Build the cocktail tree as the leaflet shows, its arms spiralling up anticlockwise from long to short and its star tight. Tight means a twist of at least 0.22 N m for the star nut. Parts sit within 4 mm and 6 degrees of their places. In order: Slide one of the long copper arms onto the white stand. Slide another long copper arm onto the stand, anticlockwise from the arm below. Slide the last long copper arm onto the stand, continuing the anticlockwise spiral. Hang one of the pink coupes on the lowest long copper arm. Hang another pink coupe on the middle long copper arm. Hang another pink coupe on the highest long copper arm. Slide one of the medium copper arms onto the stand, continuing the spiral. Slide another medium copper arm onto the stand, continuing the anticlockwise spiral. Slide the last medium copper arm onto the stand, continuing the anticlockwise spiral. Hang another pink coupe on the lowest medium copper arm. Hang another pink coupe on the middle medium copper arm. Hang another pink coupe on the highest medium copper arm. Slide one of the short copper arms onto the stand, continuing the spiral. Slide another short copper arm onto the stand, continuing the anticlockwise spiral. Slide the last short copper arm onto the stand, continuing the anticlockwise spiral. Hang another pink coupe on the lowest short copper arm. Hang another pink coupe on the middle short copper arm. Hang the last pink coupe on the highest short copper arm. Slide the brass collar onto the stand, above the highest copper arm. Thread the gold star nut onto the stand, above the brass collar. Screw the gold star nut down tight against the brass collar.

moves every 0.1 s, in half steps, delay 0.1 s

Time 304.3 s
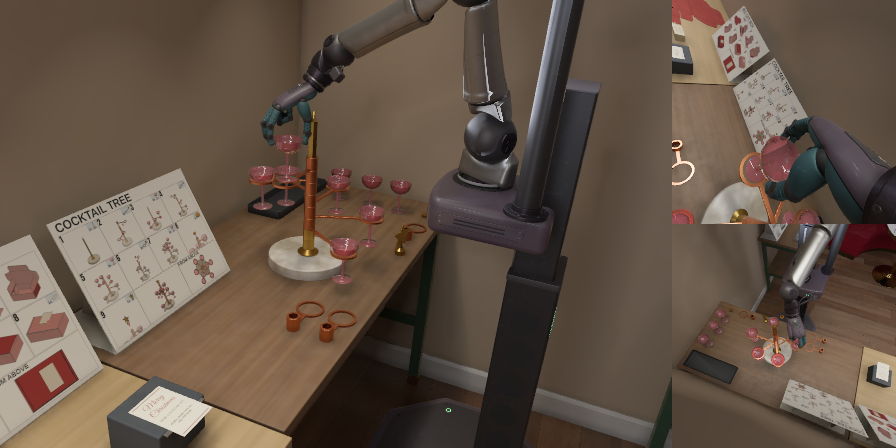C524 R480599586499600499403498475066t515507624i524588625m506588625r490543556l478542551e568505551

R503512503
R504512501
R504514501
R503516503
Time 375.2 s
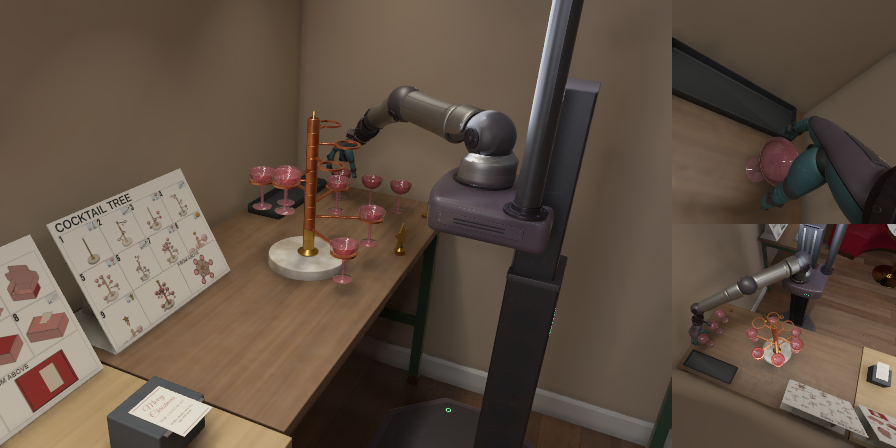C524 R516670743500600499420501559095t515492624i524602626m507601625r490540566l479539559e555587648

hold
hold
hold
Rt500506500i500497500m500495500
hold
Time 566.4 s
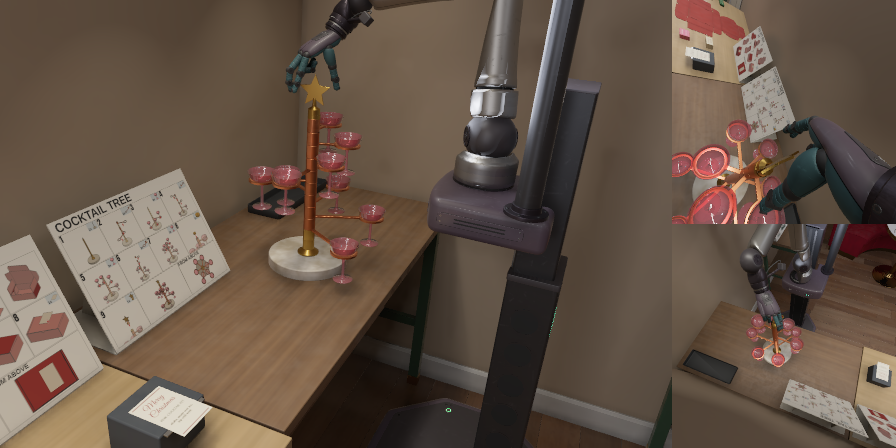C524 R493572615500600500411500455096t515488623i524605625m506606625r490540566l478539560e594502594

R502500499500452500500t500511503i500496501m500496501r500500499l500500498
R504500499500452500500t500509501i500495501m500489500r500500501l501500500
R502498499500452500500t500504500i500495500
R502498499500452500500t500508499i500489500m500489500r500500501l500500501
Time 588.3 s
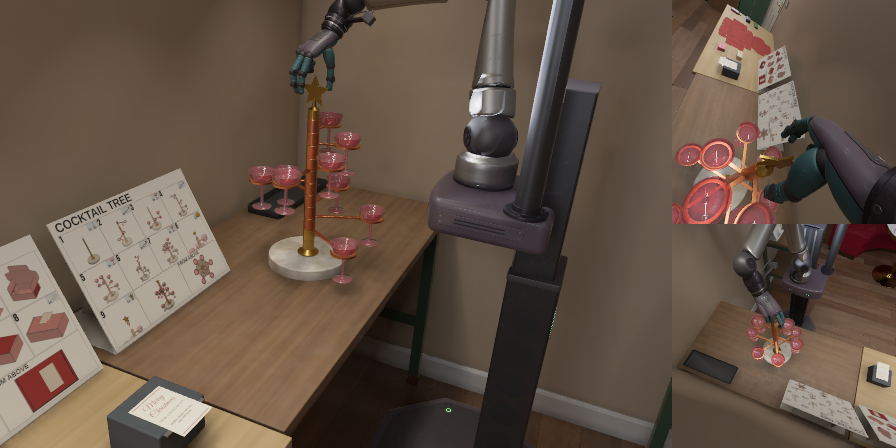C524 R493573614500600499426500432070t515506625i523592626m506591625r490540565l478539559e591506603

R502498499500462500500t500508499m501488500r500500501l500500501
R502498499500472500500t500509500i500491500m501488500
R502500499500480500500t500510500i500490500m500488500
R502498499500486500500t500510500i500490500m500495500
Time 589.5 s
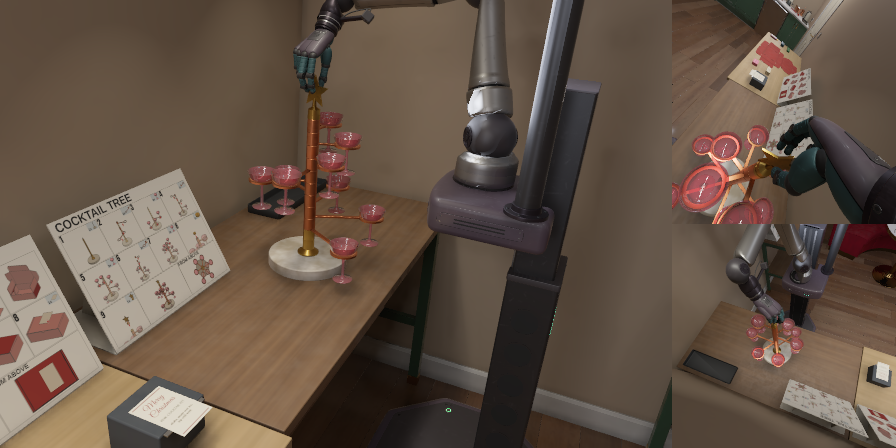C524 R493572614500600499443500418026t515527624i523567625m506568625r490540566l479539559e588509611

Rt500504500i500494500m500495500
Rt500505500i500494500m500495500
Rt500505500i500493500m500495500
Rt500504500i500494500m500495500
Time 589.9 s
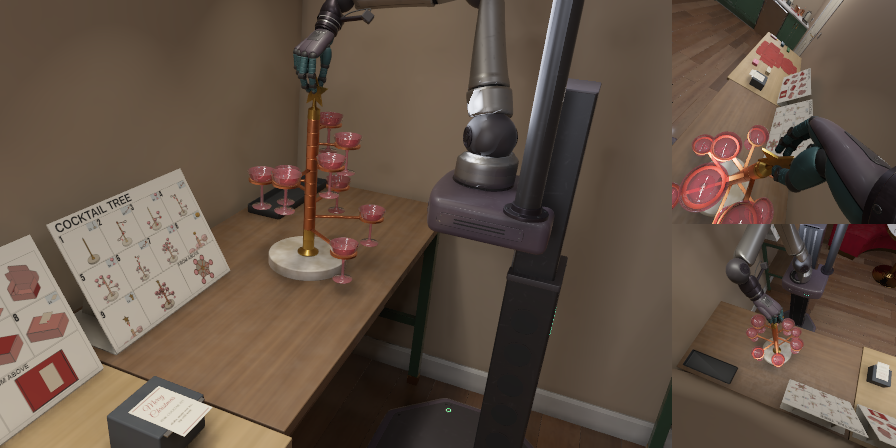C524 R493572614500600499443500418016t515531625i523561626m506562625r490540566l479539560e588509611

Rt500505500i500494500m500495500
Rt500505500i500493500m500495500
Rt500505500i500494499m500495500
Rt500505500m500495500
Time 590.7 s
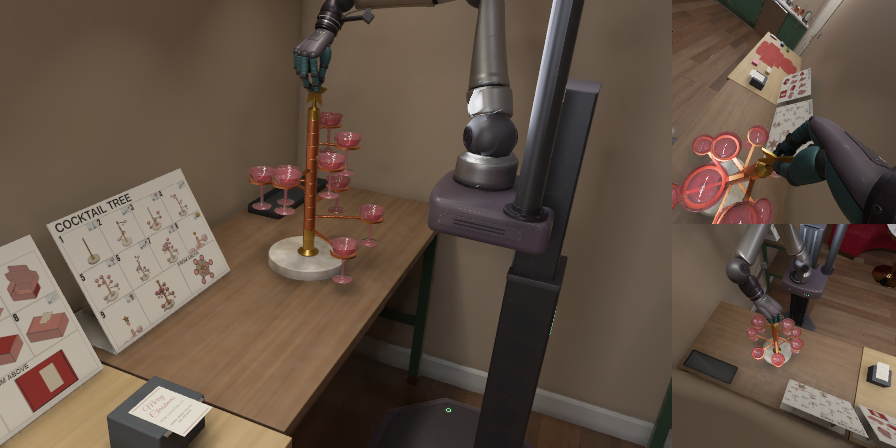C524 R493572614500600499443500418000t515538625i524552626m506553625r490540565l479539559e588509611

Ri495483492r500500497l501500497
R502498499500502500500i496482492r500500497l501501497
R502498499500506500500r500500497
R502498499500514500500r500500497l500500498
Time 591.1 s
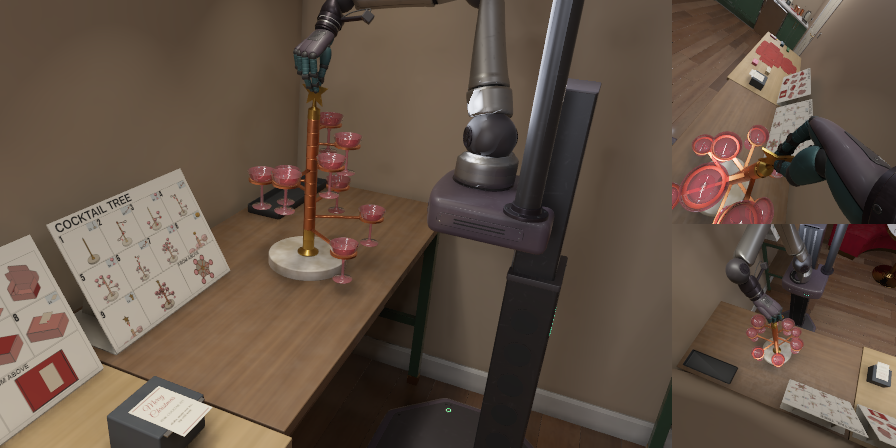C524 R493573614500600499442500418000t515539624i522551626m509552624r490540561l479540555e588509610

R500500500500526500500r500501497l500500498
R500500500500536500500
R500500500500542500500
R500498500502546500500m496487493r500501498l500501499
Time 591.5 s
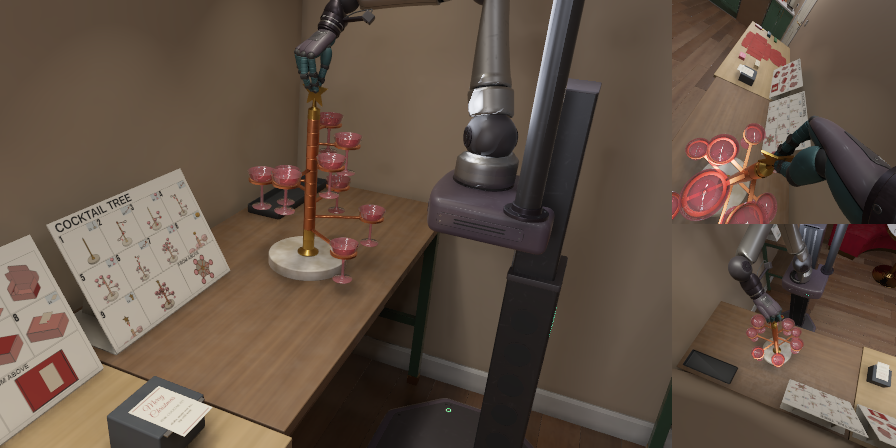C524 R493573614501600499429500430000t515539624i522550626m509553624r490541558l479540553e591506605

R500498500502548500500
R500498502502548500500
R501498502500548500500i497484493r499501499l500501499
R501498502500548500500
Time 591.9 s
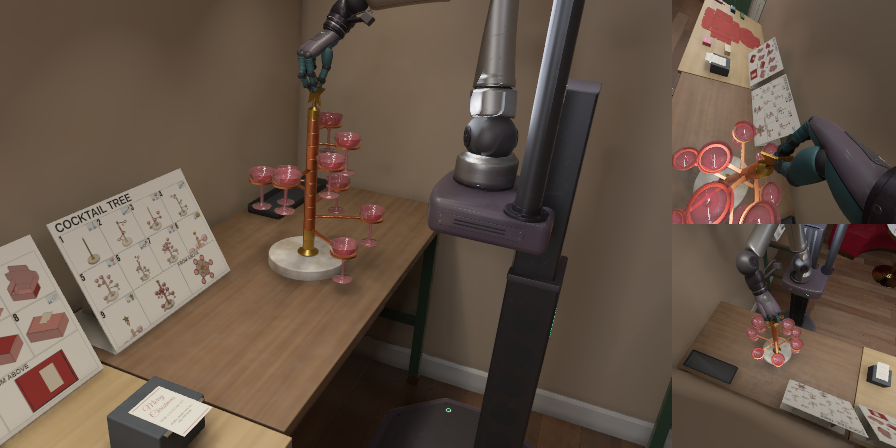C524 R493573614500600499412500452000t514539624i523550626m509553624r490541557l479541552e593502594

R501498502500548500500
R502498500500544500500t506531485i495486494m496485492r500501499
R502498500500536500500
R503498503500528500500t506532484i494488494
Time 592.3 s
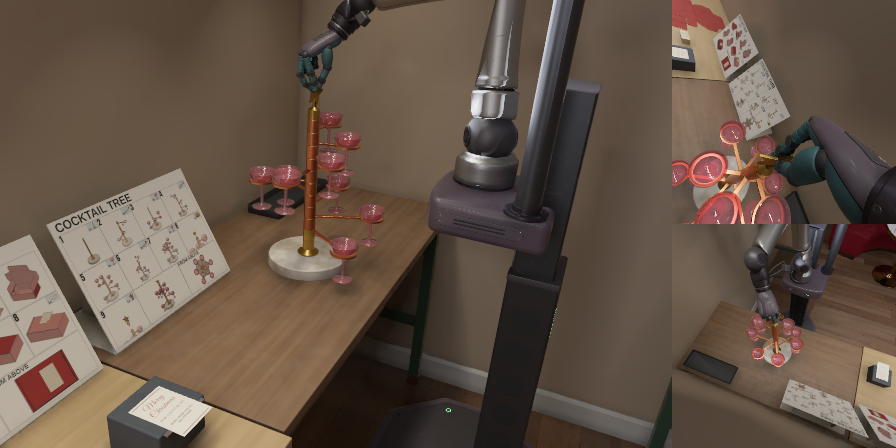C524 R493573614500600499403500474000t514538624i526548625m507554625r490542556l478542551e594500586

Rt508532484i494490495
R503498505502508500500
hold
Rt508532484i493488495m500485492
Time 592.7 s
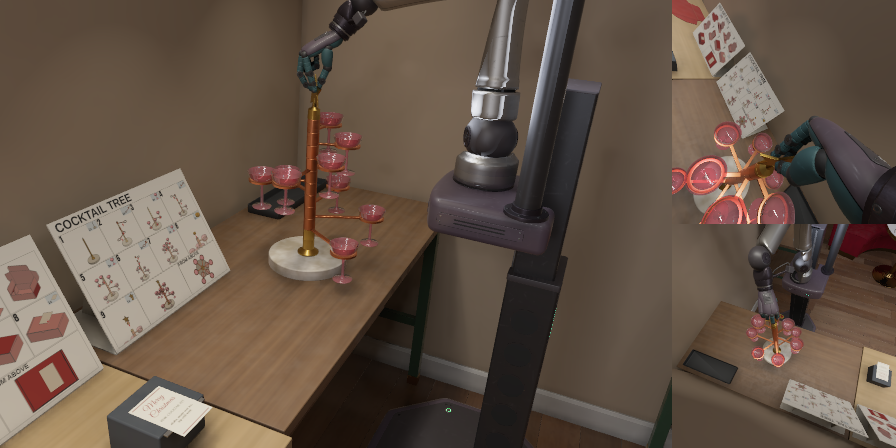C524 R493573614500600499401500484000t514538624i527548625m505554625r490543556l478542551e594500581

hold
Ri492487494
R504500501500502500500i492486493m495484491
R504500501500506500500
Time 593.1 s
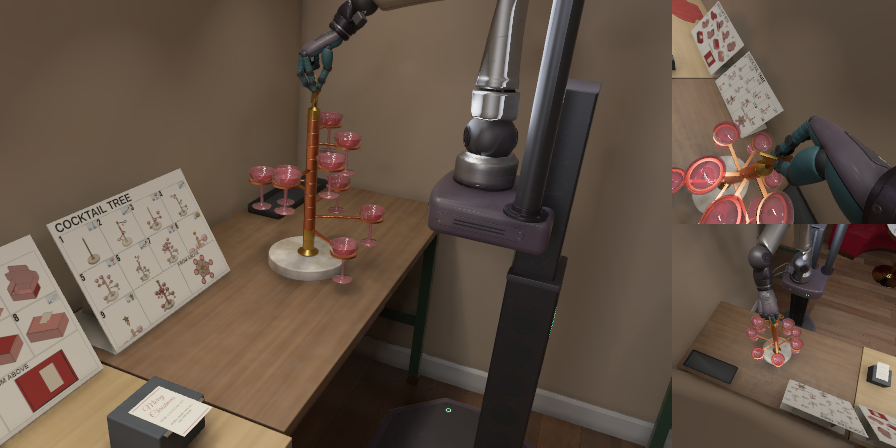C524 R493573615500600500401500484000t515539624i526549625m509553625r490543556l478542551e594500581

R502500500500514500500
R502500500500524500500
R502500500500532500500t508532484i495485493
R502500500500536500500
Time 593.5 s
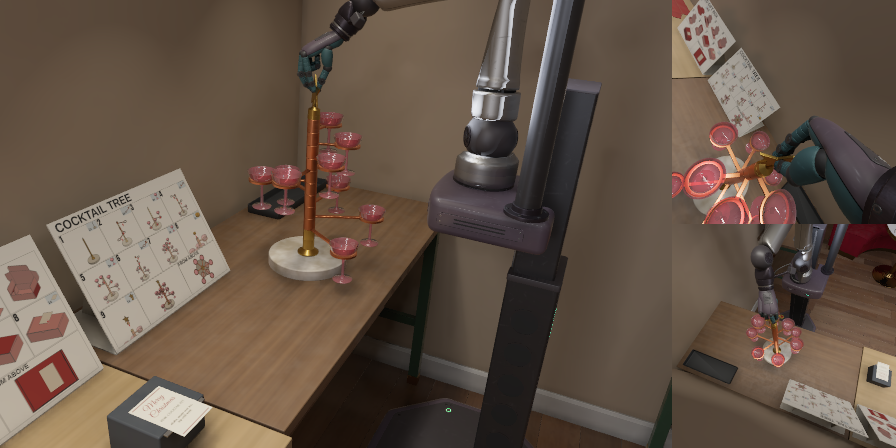C524 R493573615500600500400500494000t515539624i524550625m509553625r490543556l478542551e594499578

R501498502500538500500
R502500500500538500500
R504500501500538500500
R504500501500536500500
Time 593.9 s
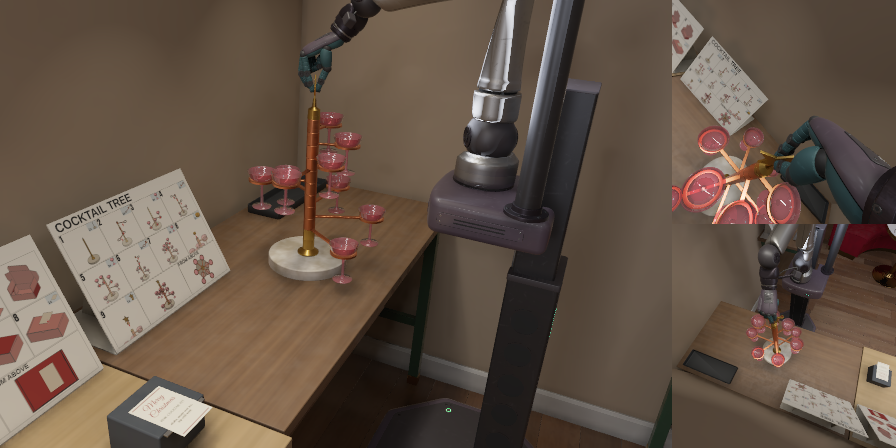C524 R493573615500600499402500518000t515539624i521551626m509553625r490543556l478542551e595499571

R504500501500532500500
R504500501500524500500
R504500501500516500500
hold
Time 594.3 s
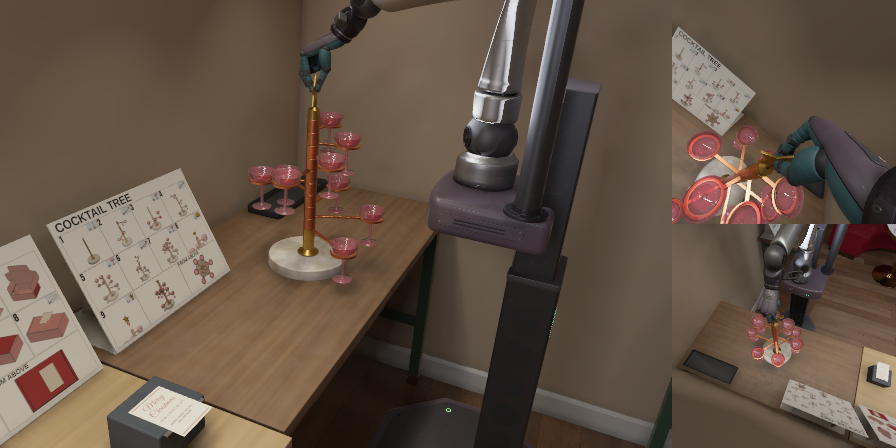C524 R493573615500600499406500534000t515539624i521551626m509553625r490543556l478542551e595499568

hold
R504500501500502500500
hold
hold
R502500500500506500500
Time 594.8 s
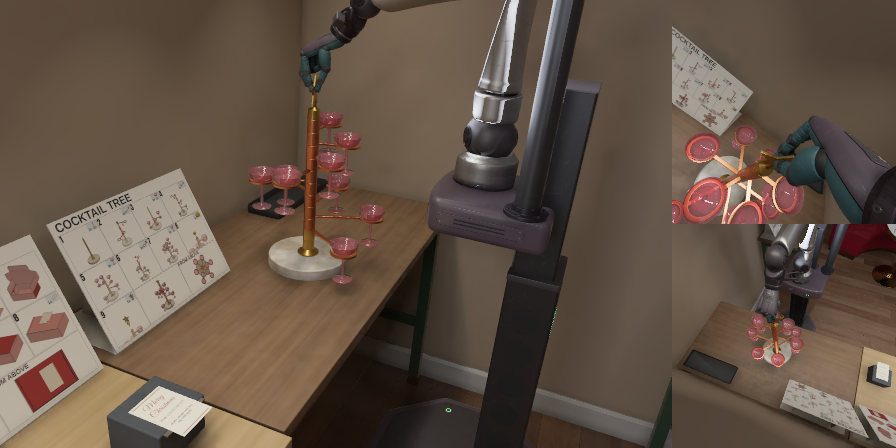C524 R493573615500600499406500535000t515539624i521551626m509553625r490543556l478542551e595499568

R502498500500514500500
R504498501500526500500m496484490
R504498501500534500500
R504498501500542500500
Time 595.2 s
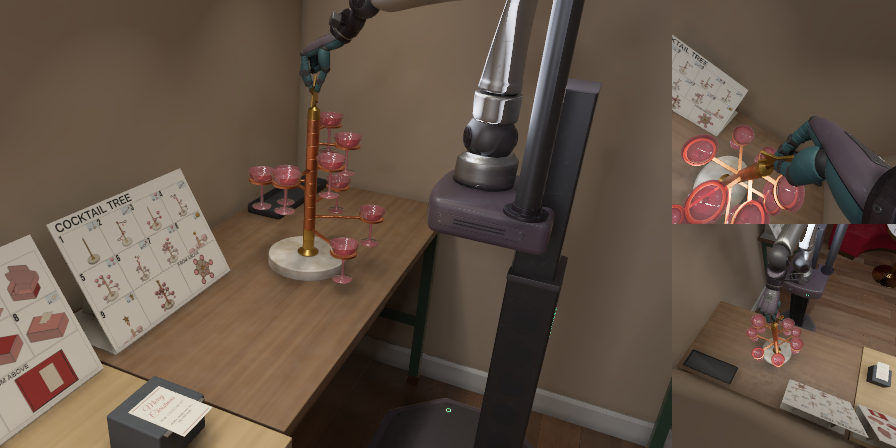C524 R493573615500600499411500546000t515539624i521551626m507553625r490543556l478542551e595499566

R504498501500546500500m498485491
R505500503500548498500
R506500501500548498500
R506500501500548498500t507531484i498483492m500487493
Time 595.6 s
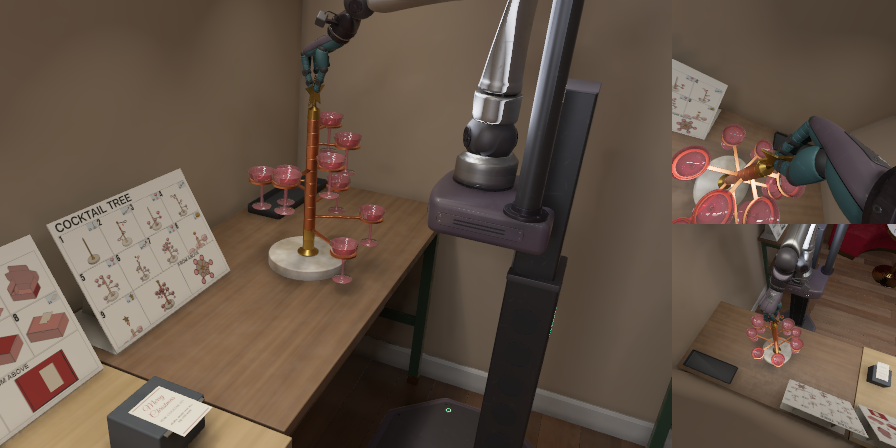C524 R493573615500600499425500566000t515539624i521551626m505553624r490543556l478542551e595499566

R506500501500548500500
R506500501500546500500e493500558
R506500501500544500500i497485493e491502566
R506500501500536500500
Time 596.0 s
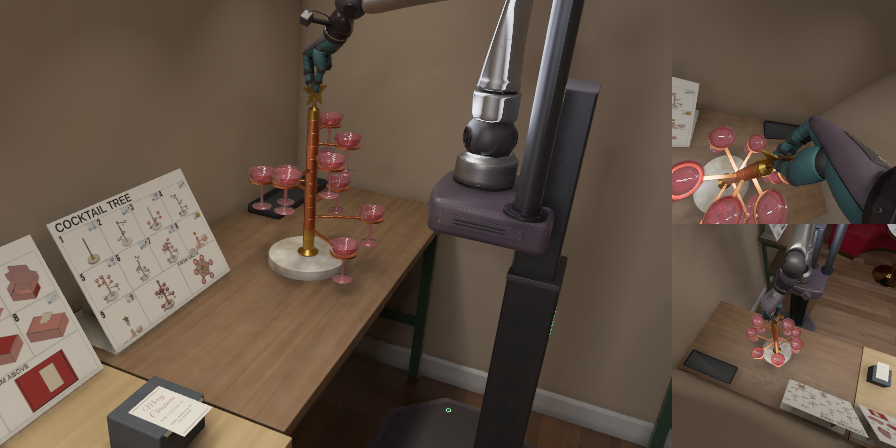C524 R493573615500600499448501585000t516539624i525551626m506553625r490543556l478542551e594499576

R504500501500528500500i495487494m499486492
R504500501i493490496
Ri494489495m498484491
Ri496485494m496483490
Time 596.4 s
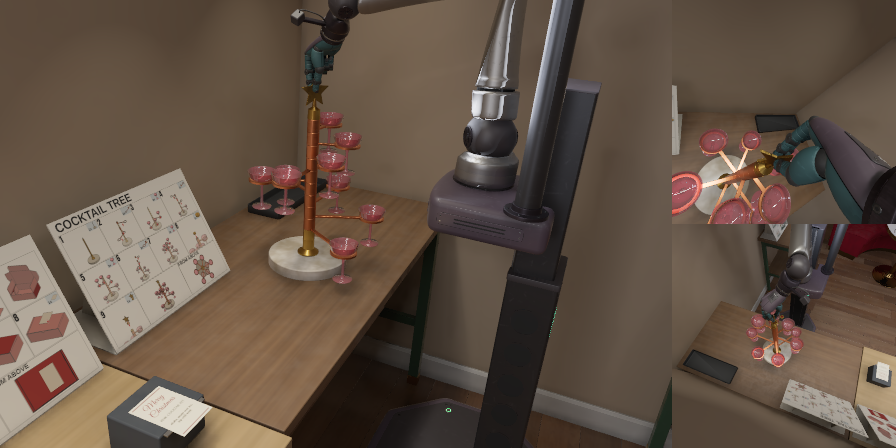C524 R493573615500600499459500591000t517539624i524551626m509553625r490543556l478542551e593500581

hold
Ri494486494m499485491
Rt505531484i492488495m500487492
R504498499500504500500m501488493
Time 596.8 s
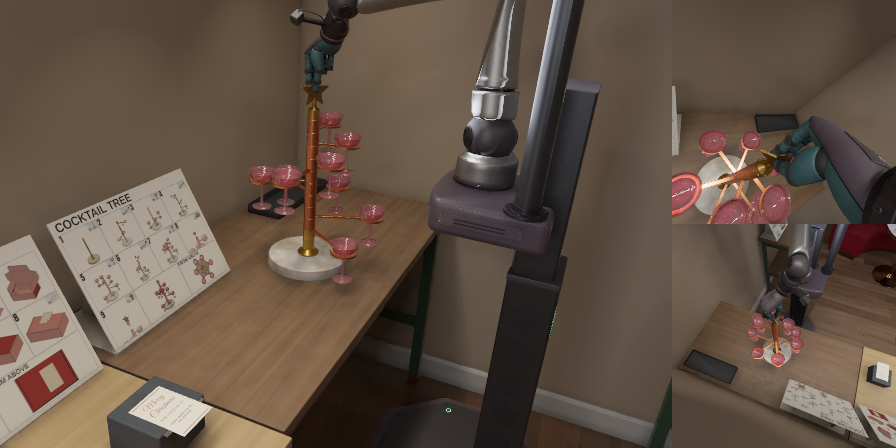C524 R493573615500600499459500591000t516539624i527551626m503552624r490543556l478542551e593500581

R504498501500510500500i493486494m502489495
R504498501500520500500t505530485i495483492m501489494
R504498501500530500500i496482492m498486492
R505498503500538500500i497481491m500487492
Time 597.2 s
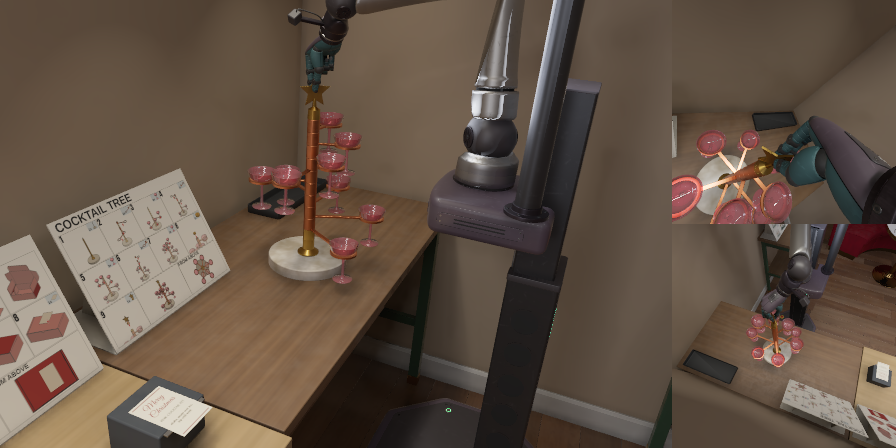C524 R493573615500600500465500594000t517540624i522552626m504553625r490543556l478542551e592500583

R506498501500544500500
R502498500500546500500t503530485i495484493m496485491
R502498500500548498500
R502498500500548500500i494487494
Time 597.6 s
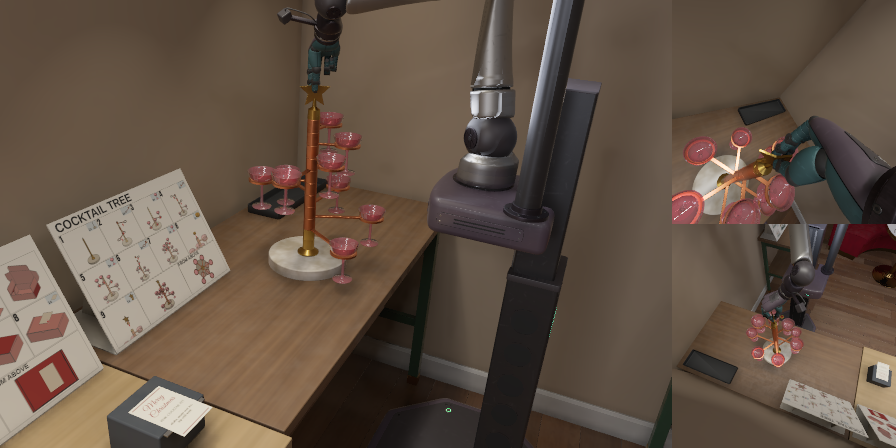C524 R493573615500600500490500599000t517539624i528550625m507553625r490543556l478542551e587501589

R504498501500548500500i493489496m499486492
R504498501500546500500e455518532
R506498501499544498500i494486494m500487493e455518530
R506498501499540498500i494484493m502489494e461518525
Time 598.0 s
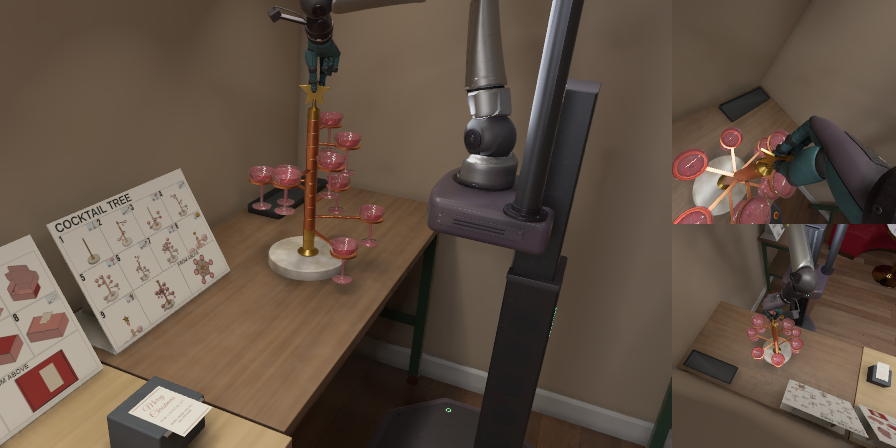C524 R493573616500600500521500598000t516539624i525551626m502552624r490543556l478542551e577505596

R506498501500532500500e469514517
R504498501500522500500
hold
hold
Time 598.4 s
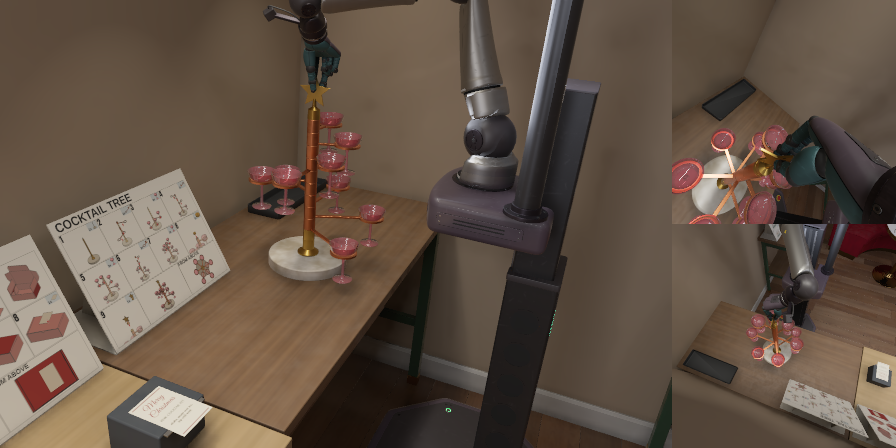C524 R493573615500600500535500594000t516539624i524551626m503553625r490543556l478542551e573506598

Rt503531485i495483492m502488493
hold
hold
hold
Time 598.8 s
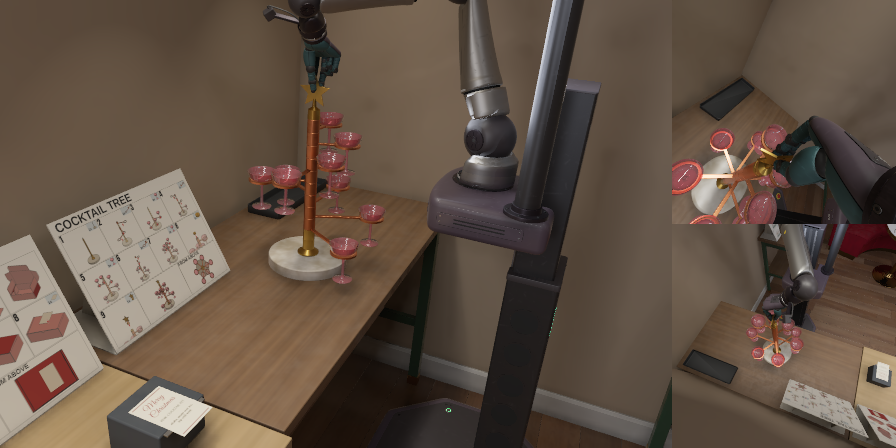C524 R493573616500600499536500593000t516538624i526550626m508552624r490543556l478542551e573507598

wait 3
R503498503
hold
hold
Rt501517494i497492497m498494497
Rt500501500i500501500m500500501
Rt500498500i500503500m500502500
Rt500497499i502507501m501504499
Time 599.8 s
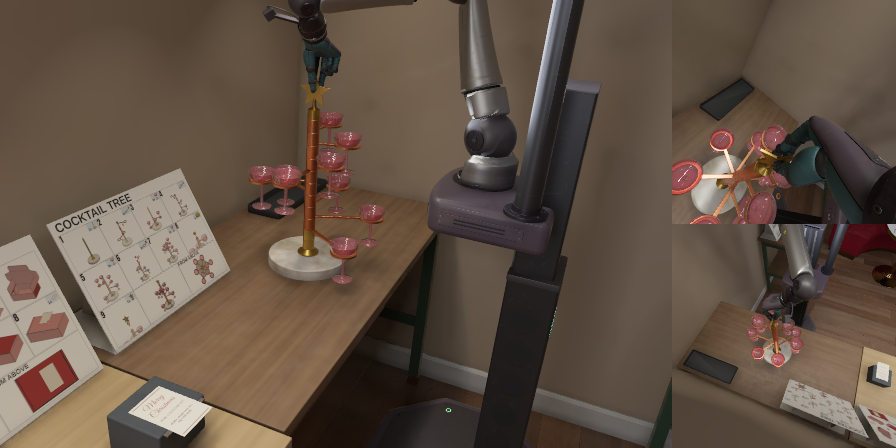C524 R493573616500600499535500594001t516536625i526551626m508553625r490543556l478542551e573507598

Rt500491499i501512499m501511499r500499502l500499501
Rt500478499i500520500m500520501r500498506l500499504
Rt499468500i499528500m500531502r500499505l500499503
Rt499467500i500532501m499533501r500499503l501499505
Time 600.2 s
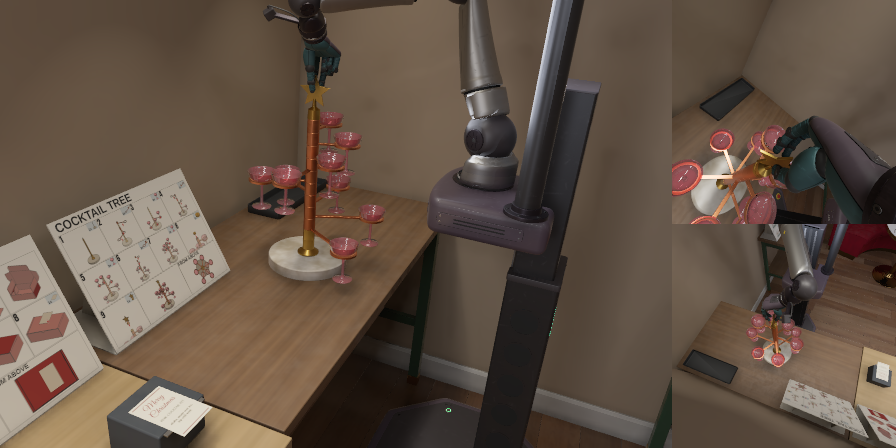C524 R493573616500600499535501593021t516527624i527563625m509564624r490541558l478541552e573507598

Rt500473499i499530499m498529501r500500502l500500503
Rt500485499i497519498m498521499r500500502l500500503
Rt500492498r500500502l500500502
Rt500497499i498506499r500500502
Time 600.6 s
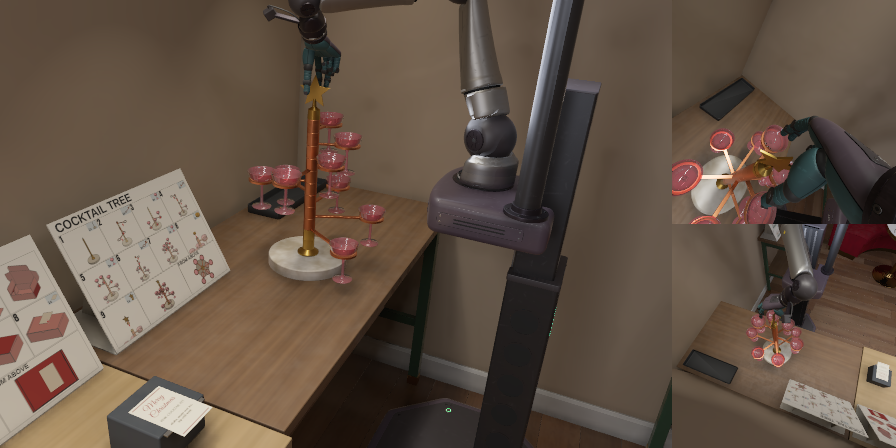C524 R493573616500600499535501594095t515491624i525600626m507601626r490541562l478540557e573507598

Ri500504499r500500502
Rr500500502l501500501
Rr500500502
Rl500499501
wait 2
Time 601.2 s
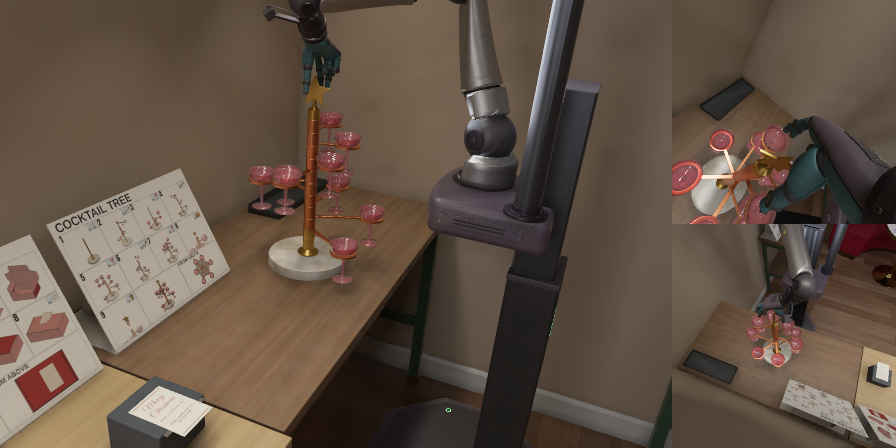C524 R493573616500600499535501594096t515488623i524606624m506606625r490541566l478539560e573507598

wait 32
R502498500500498500500
R502498500500496500500
R502498500500490500500
R502498499500484500500
R502498499500478502500
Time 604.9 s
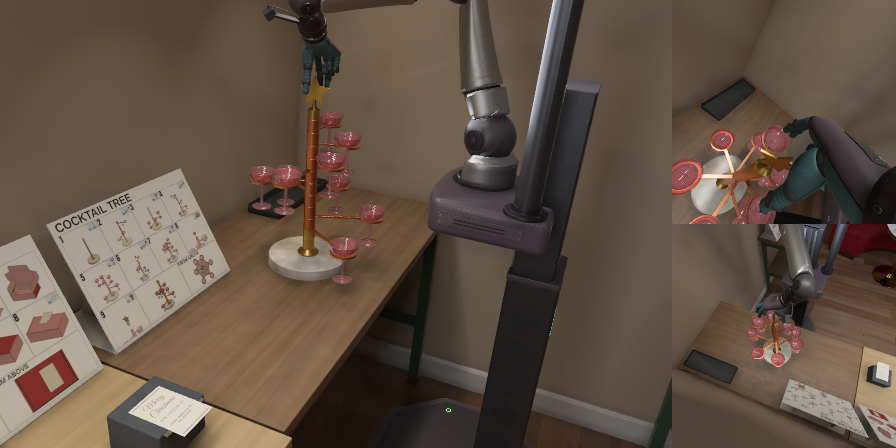C524 R493573616500600499532501595096t515488623i524606624m506606625r490541566l478539560e574506598

R502498500500470502500
R502500500500464500500
R502500500500458500500
R502500500500454500500
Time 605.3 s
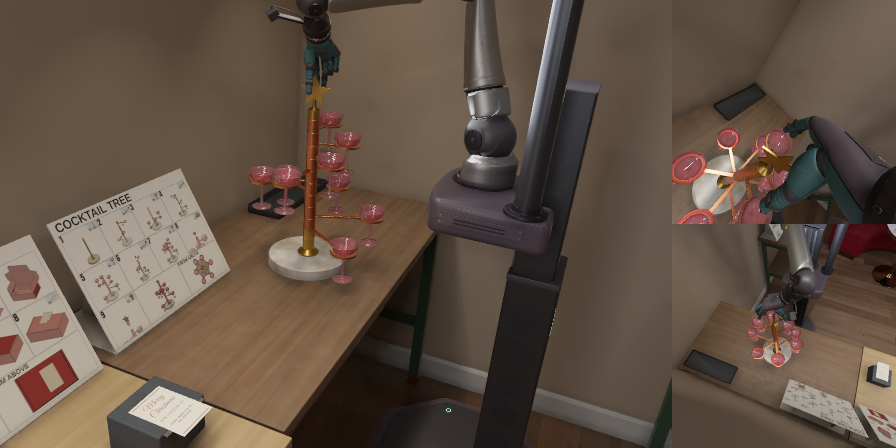C524 R493573616500600499518501598096t515488623i524606624m506606625r490541566l478539560e578505596

R502498500500452502500e546484473
R502498499500452502500e547486471
R502498499500452502500
R502498500502452500500
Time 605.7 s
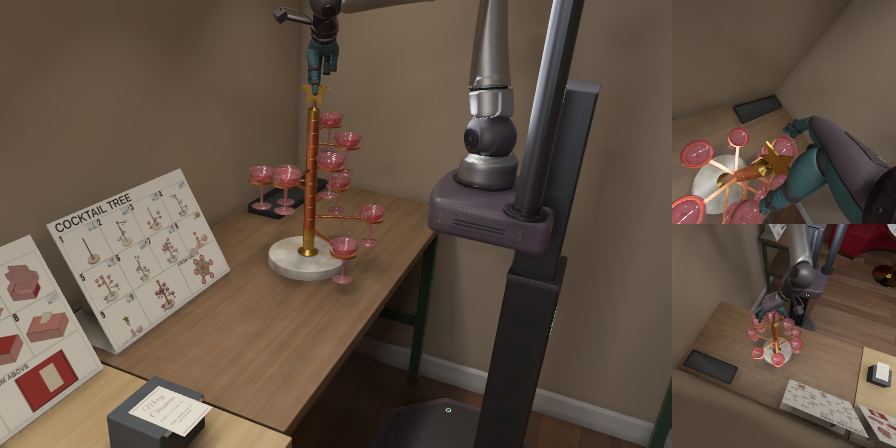C524 R493573616500600499487501599096t515488623i524606624m506606625r490541566l478539560e587502590

R502498500502452500500
R502498500500452500500
R502500499500452502500
R502498500500452502500
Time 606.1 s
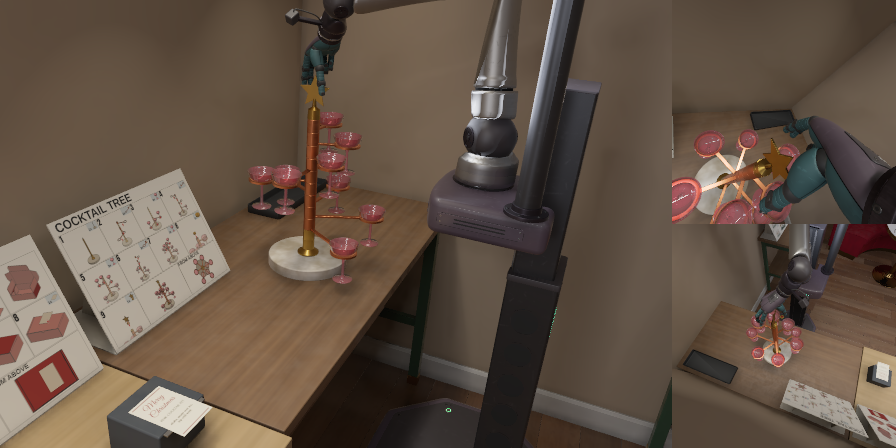C524 R493573616501600499459501591096t515488623i524606624m506606625r490541566l478539560e593500582

R504500499500452502500
R502500499500452502500
R502500500500452502500
R500498502501452502500
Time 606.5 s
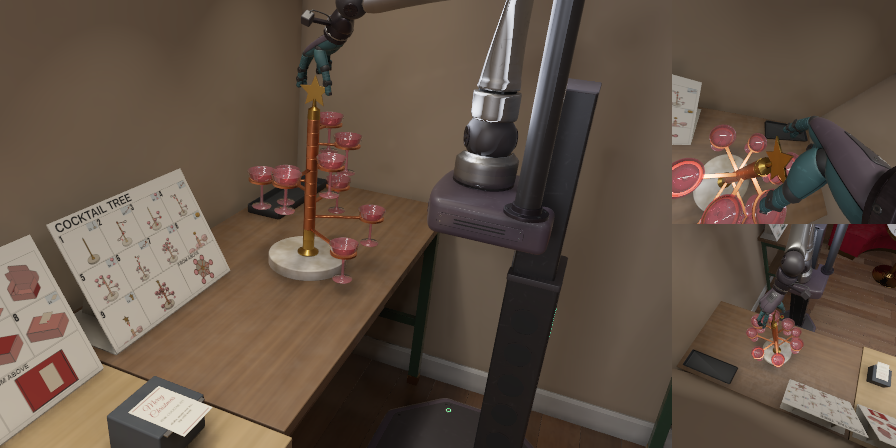C524 R493573615500600499435501576096t515488623i524606624m506606625r490541566l478539560e595499569

R501496502501452502500
R501498502502450500500
R502498500500450500500
R502500500500450500500
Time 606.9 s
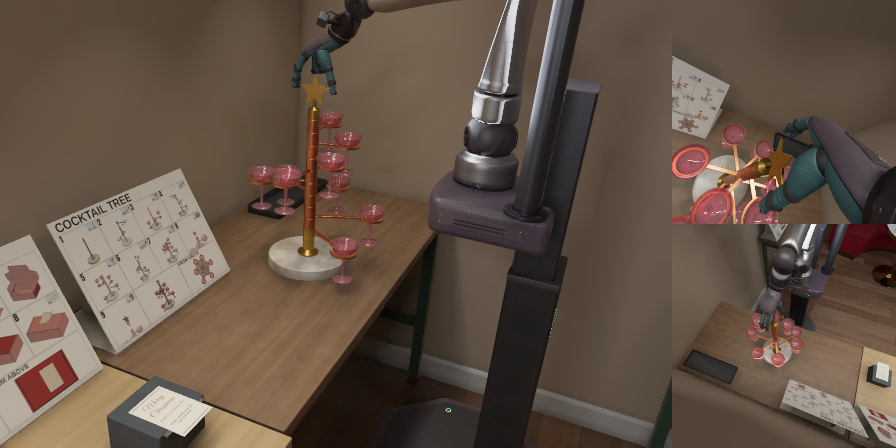C524 R493573615500600500418500558096t515488623i524606624m506606625r490541566l478539560e595499566

R502500500500452502500
R502498500500452502500
R500498498500452502500
R502498499500450500500
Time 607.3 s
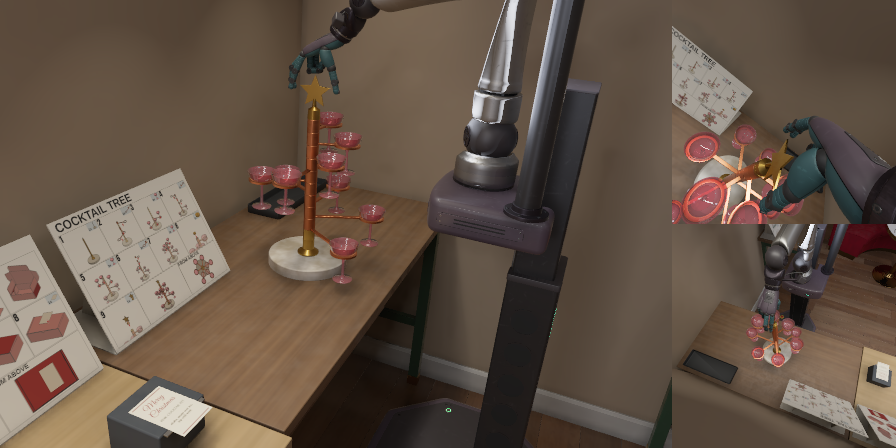C524 R493573615500600500405500532096t515488623i524606624m506606625r490541566l478539560e595499568

R502500500500450500500
R502500500500450500500
R502500500500452500500e503504561
R504500499500452500500
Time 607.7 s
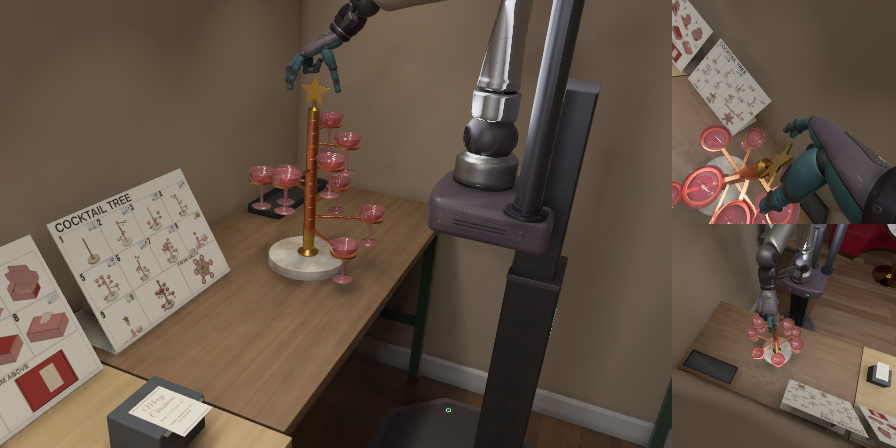C524 R493573615500600500400500500096t515488623i524606624m506606625r490541566l478539560e595499578

R504498499500452502500
R502498499500452502500
R502498500500452502500
R502500499500452500500
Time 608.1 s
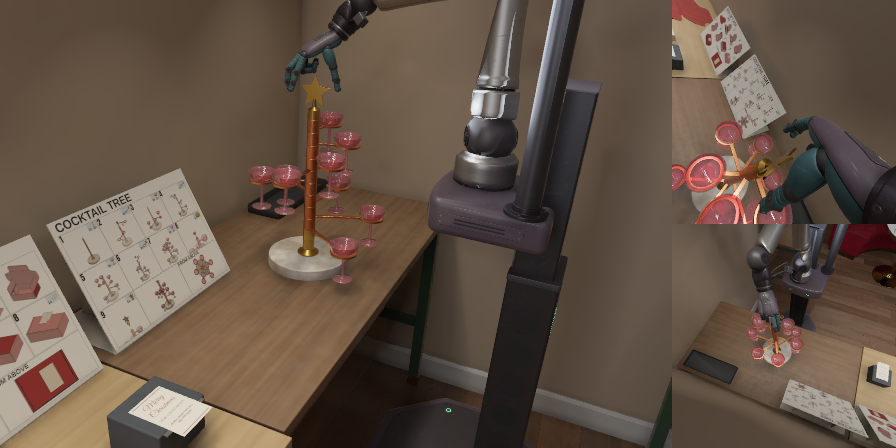C524 R493573615500600500404500472096t515488623i524606624m506606625r490541566l478539560e595501589

R504498499500452500500
R504498499500452500500t500504501i500496501m500496500
R504498499498452500500
R504500499498452500500t500510501i500491501m500494500
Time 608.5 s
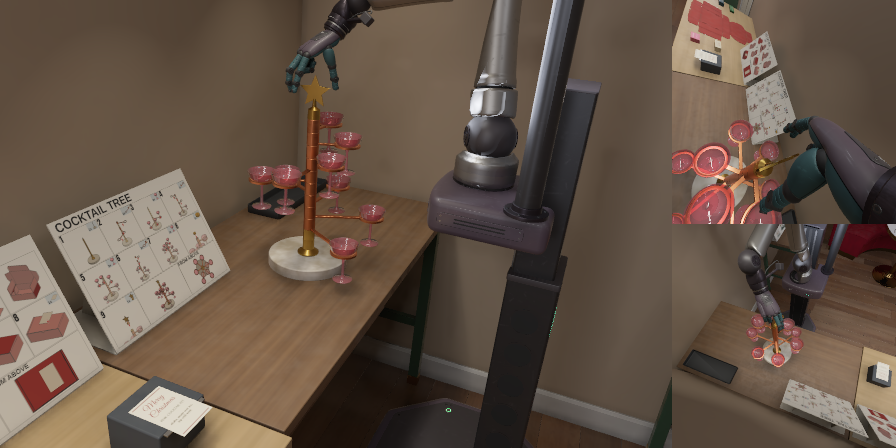C524 R493573615500600500414500449096t515488623i524605624m506605625r490541566l478539560e594503598

R502500499500452500500m500494501
R502500499500450500500t500512500i500488500m500487500
R502498499500450500500t500506501i500497500m500496500
R504498501500452500500t500515501i500493501m500492500r500500498l501500498
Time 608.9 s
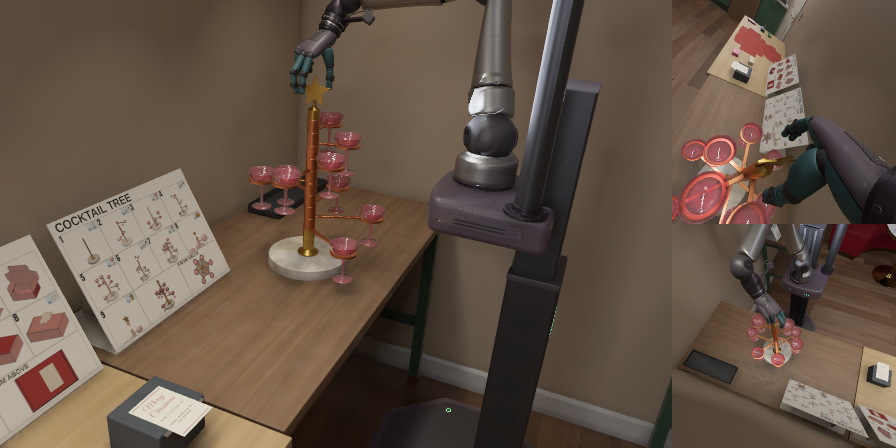C524 R493573614500600500435500424076t515501624i524592625m506593625r490541566l478539560e590509612

R504498499500454500500t500507500i500495500m500492500r500499500l501500500
R504500499500458500500t500510500i500489500m500488500
R502500499500462500500t500509500i500490500m500488500r500500501l500500501
R502500499500470500500t500510500i500489500m500488500
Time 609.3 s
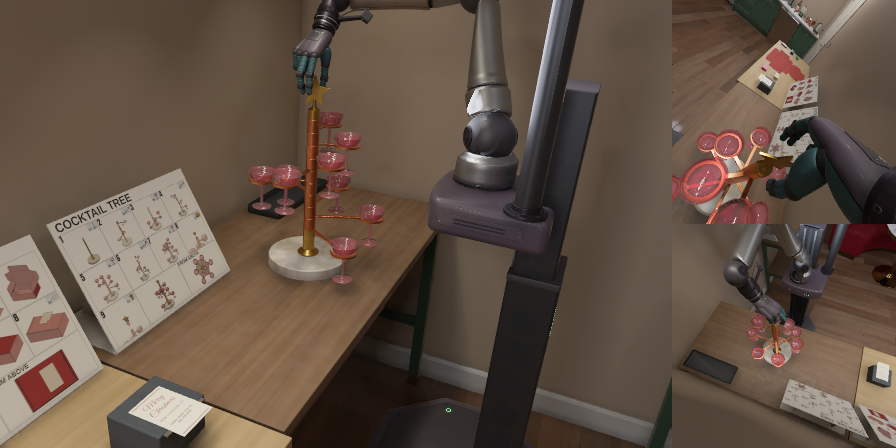C524 R493573615500600500455500411060t515511625i524586626m506585625r490540565l479539559e587513617

R502498499500478500500t500509500i500488500m500488500
R502498499500486500500t500503499i500497499m500497499
Rt501514497i499492499m500493498r500500498l500501498
Rt500502500i500497500m500498500r500500501l500501500
